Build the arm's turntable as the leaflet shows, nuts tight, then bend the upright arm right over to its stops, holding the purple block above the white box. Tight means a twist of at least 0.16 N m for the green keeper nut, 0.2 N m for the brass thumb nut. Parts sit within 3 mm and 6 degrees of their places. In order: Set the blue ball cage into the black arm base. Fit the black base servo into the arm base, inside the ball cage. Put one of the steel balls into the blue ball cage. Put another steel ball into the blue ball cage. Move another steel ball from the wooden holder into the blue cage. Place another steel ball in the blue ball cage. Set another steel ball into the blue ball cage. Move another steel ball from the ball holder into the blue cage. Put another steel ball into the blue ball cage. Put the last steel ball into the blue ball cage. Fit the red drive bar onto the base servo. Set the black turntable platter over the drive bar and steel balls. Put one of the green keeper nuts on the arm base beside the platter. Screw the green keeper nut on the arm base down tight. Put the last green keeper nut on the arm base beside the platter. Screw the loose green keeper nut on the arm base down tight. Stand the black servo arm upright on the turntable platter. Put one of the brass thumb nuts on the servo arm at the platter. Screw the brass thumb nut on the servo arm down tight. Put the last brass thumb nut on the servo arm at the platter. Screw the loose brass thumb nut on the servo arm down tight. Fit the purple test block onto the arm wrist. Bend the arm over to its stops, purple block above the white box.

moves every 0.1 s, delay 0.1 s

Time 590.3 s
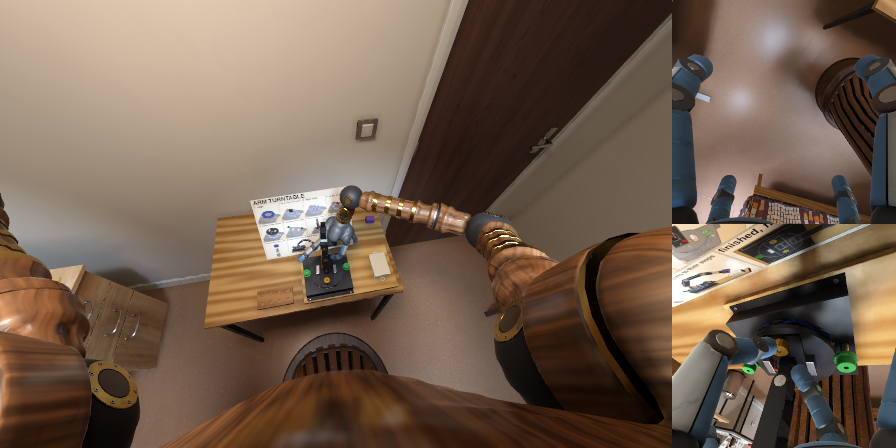C557 R496713356472592471558492419031t500475678i646500657m500526679r354500658e607630328 L336641200500600500519500598195t500610679i610500679m500390679r390500679e351567302

R508489504500500500500e504494503
Re500498502
hold
hold
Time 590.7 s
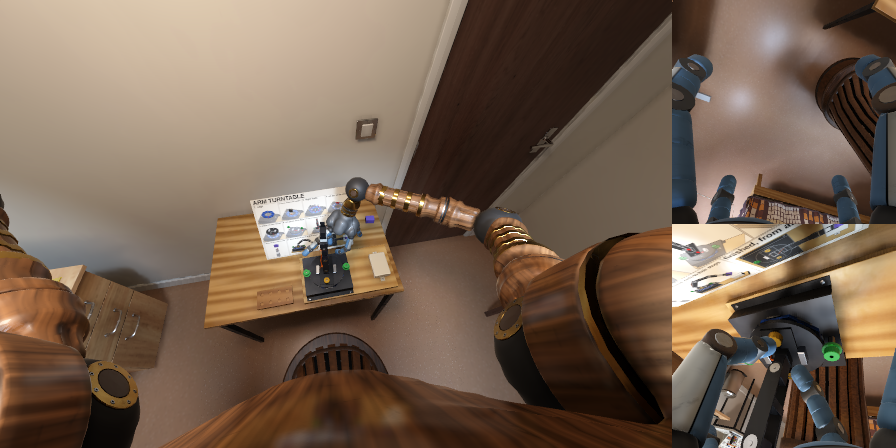C557 R499708358472591471558492419032t500474678i646500657m500526679r354500658e610627329 L336641200500600500519500598195t500610679i610500679m500390679r390500679e350567302

Rt500509501i500500499r495500495
Rt500514497i490500508r505500504
Rt500523487i486500511r514500511
Rt500526481i486500510r514500511
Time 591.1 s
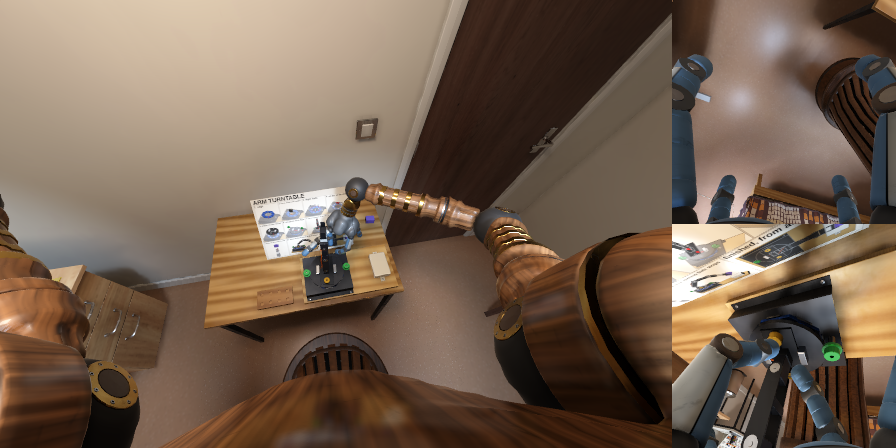C557 R499708358472591471558492419021t500485677i641500661m500526679r355500659e610627329 L336641200500600500519500598195t500610679i610500679m500390679r390500679e350567302

Rt500524479i485500509r514500510
Rt500519482i485500509r515500509
Rt500516483i485500508r515500509
Rt500514485i484500507r515500508
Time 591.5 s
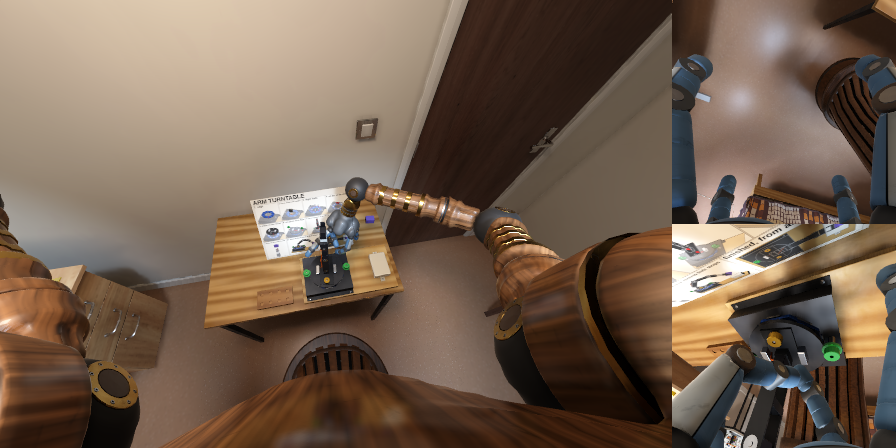C557 R499708358472591471558492419000t500515652i622500673m500526679r375500672e610627329 L336641200500600500519500598195t500610679i610500679m500390679r390500679e350567302

Rt500513485i484500507r516500507
Rt500512481i484500506r516500507
Rt500508483i484500505r516500506
Ri483500504r516500505
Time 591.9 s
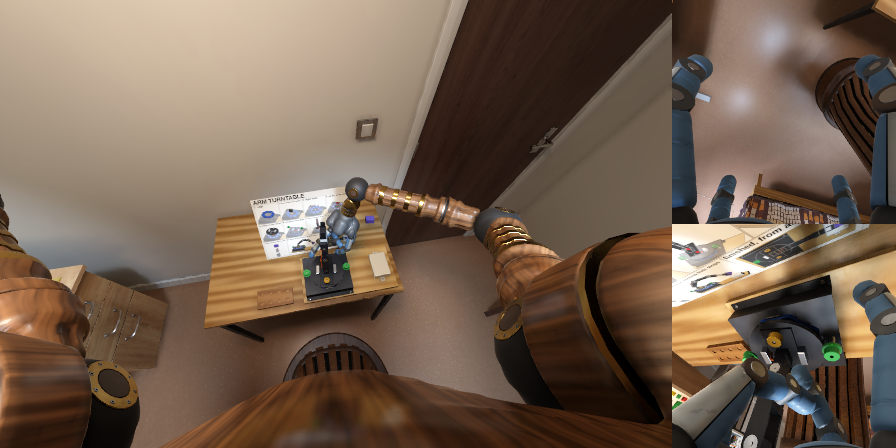C557 R499708358472591471558492419000t500531633i605500681m500526679r391500680e610627329 L336641200500600500519500598195t500610679i610500679m500390679r390500679e350567302

Ri483500503m500493500r517500504
Rt500500498i483500503m500486493r517500504
Ri483500502m500486492r517500503
Ri483500501m500486492r517500502
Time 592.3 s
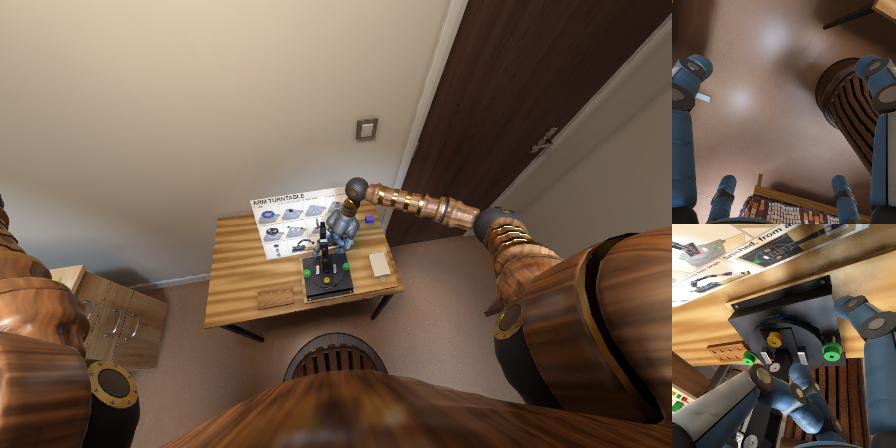C557 R499708358472591471558492419000t500535622i584500685m500520678r411500686e610627329 L336641200500600500519500598195t500610679i610500679m500390679r390500679e350567302

Ri483500500m500487491r517500501
Ri483500499m500487491r517500500
Rt500500501i483500499m500487491r517500500
Ri484500498m500488490r515500499
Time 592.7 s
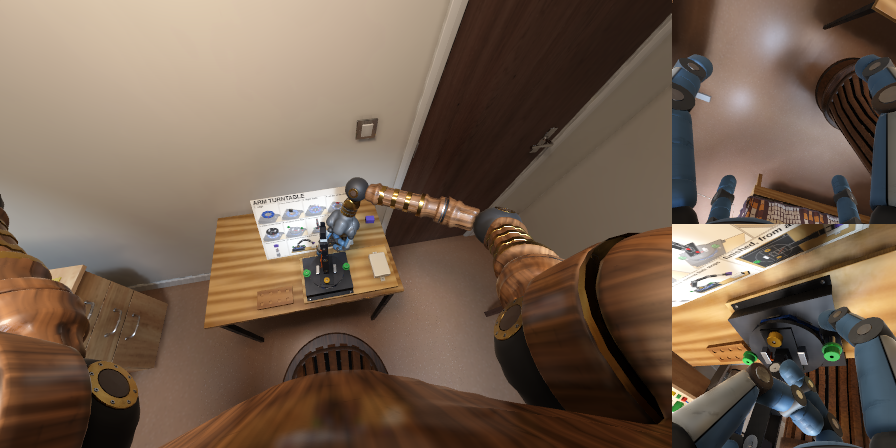C557 R499708358472591471558492419000t500534620i563500686m500505667r432500688e610627329 L336641200500600500519500598195t500610679i610500679m500390679r390500679e350567302

Ri486500497m500488490r511500498
Ri490500497m500488490r507500498
Ri492500497m500489490r506500498
Ri494500497m500489489r506500498
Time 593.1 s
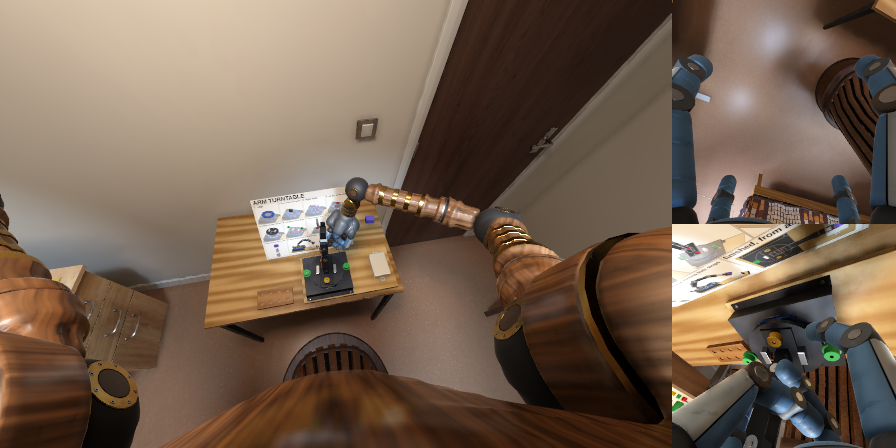C557 R499708358472591471558492419000t500534618i545500683m500500662r449500686e610627329 L336641200500600500519500598195t500610679i610500679m500390679r390500679e350567302

Ri494500497m500489489r506500498
R502499500m500489489r505500498
R508498505500502499500m500490489r505500498
R516498512499505497500i499500499m500490490r504500498
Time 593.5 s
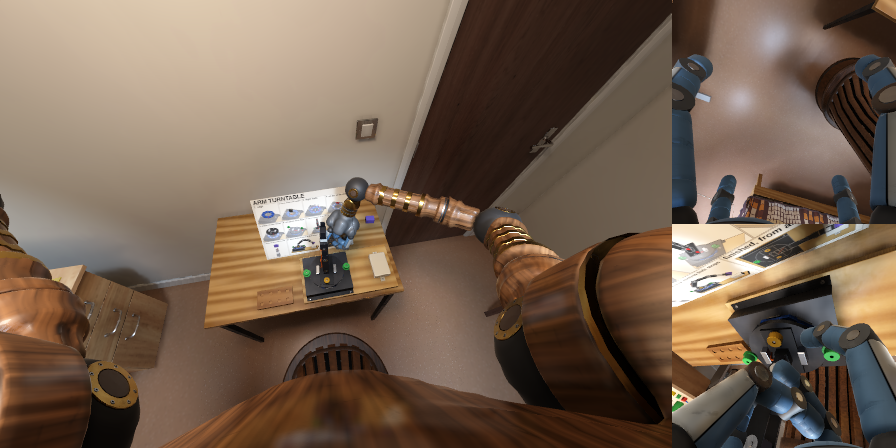C557 R499708358472591471558492419000t500534618i538500680m500497656r455500684e610627329 L336641200500600500519500598195t500610679i610500679m500390679r390500679e350567302

R526501521498508496500r504500497
R534504528498510494500r504500497
R539506533498511493500r504500497
R542508536499511492500t500500502e503488507
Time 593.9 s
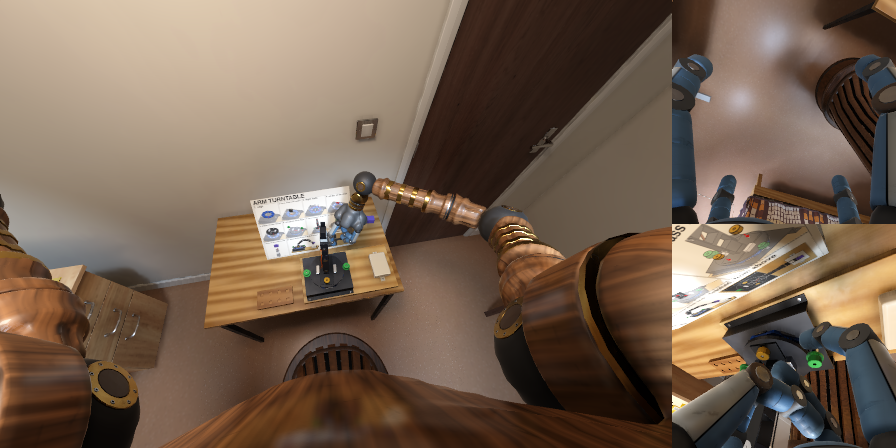C557 R512709369475593472546486412000t500533618i537500679m500495654r461500680e613624329 L336641200500600500519500598195t500610679i610500679m500390679r390500679e350567302

R544510536500510491500t500500501e501487509
R544512535500509491500e498489509
R543514535501508491500t500501502m500491492
R541516536502508491500t500502503
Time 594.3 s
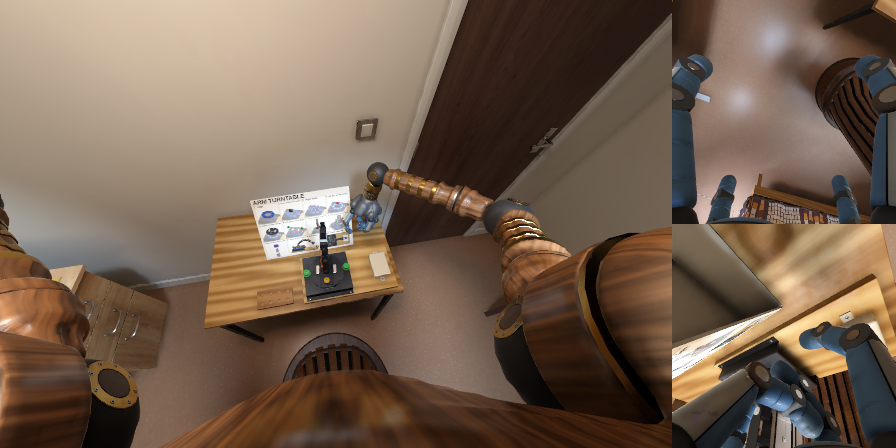C557 R528713383482595473532480407000t500532618i537500679m500494653r463500679e614620331 L336641200500600500519500598195t500610679i610500679m500390679r390500679e350567301

R536517538502508490500t500502504
R531516540502508490500
R518514541502509490500e465492523
R506512539503509491500e458492526
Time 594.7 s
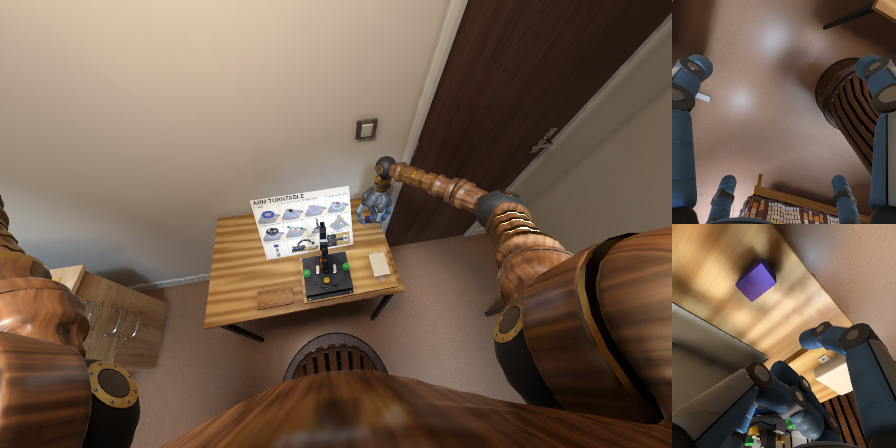C557 R545721400492597476517478404000t500533617i537500679m500494653r463500679e607618336 L336641200500600500519500598195t500610679i610500679m500390679r390500679e350567301

R498509532503508492500t500501502
R496506522503506495500t500500501
R497503510502503497500
Rt500501502
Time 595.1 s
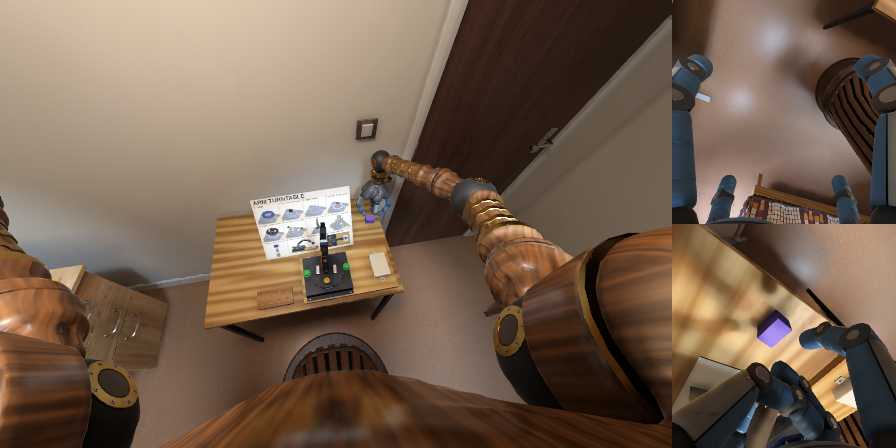C557 R546726415499598478502478402000t500533617i537500679m500494652r463500679e591615345 L336642200500600500519500598195t500610679i610500679m500390679r390500679e351567301

Rt500502503
Rt500502504m500492493
hold
hold
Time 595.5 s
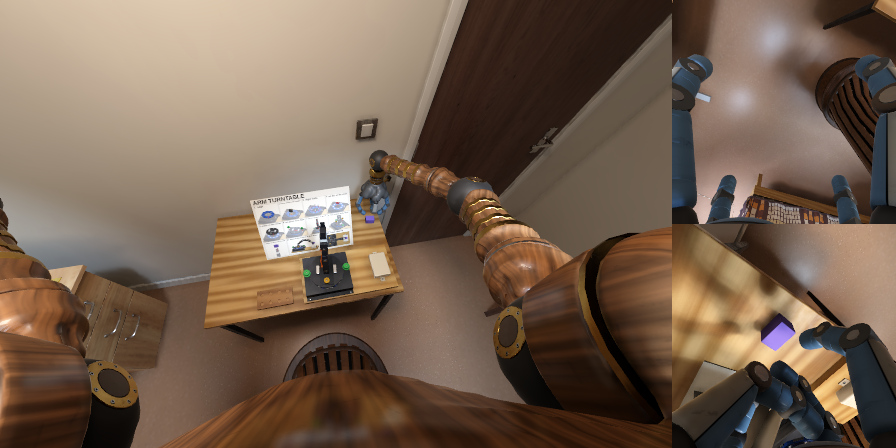C557 R546726415500598479502479402000t500533617i537500679m500494652r463500679e591615345 L336641200500600500519500598195t500610679i610500679m500390679r390500679e350567301

R500500499
R500500499t500501502
hold
hold
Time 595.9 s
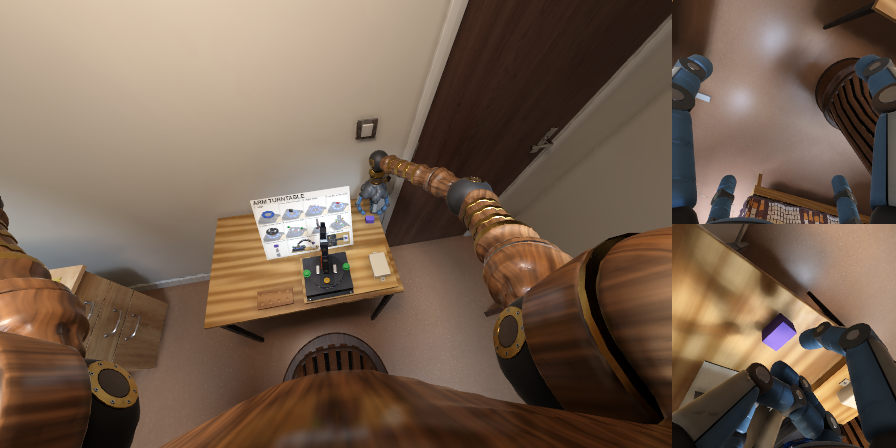C557 R545726415500598479502479402000t500533618i537500679m500494652r463500679e591615345 L336641200500600500519500598195t500610679i610500679m500390679r390500679e350567301

hold
R501508499t500501503
R501518499t500501504
R501527498
R501529499t500501505
